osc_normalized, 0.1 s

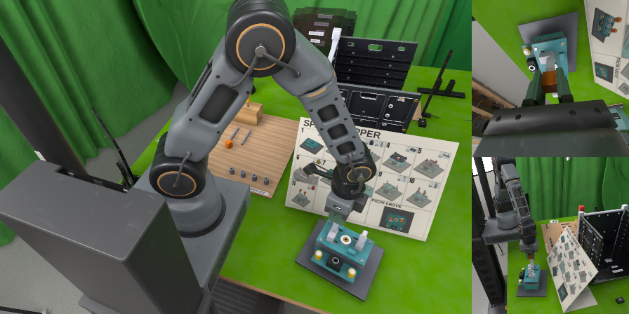R 186 -336 194, -1 0 -100, 97 -24 -1, 22. Base. Camera -291 -300 851, 63 31 -71, 37 -93 -7

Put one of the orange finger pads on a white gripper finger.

[0.000, 0.000, 0.000, 0.000, 0.000, 0.000, 0.97, 0.000, 0.000, 0.000]
